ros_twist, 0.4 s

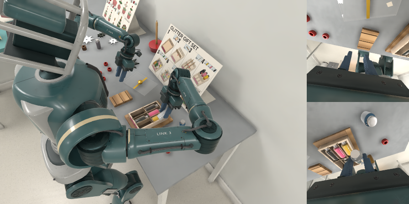R 379 -78 109, -35 -2 -94, -10 -99 6, 29. L 294 224 131, -42 0 -91, 0 -100 0, 35. Base. Camera 55 -528 868, 32 54 -78, 86 -51 0

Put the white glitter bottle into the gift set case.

right_twist: {linear: {x: -0.108, y: 0.051, z: -0.021}, angular: {x: 0.12, y: 0.66, z: 0.12}}
right_gripper: {position: 0.024}
left_twist: {linear: {x: 0.000, y: 0.000, z: 0.000}, angular: {x: 0.00, y: 0.00, z: 0.00}}
left_gripper: {position: 0.035}
cmd_vel: {linear: {x: 0.000, y: 0.000}, angular: {z: 0.000}}
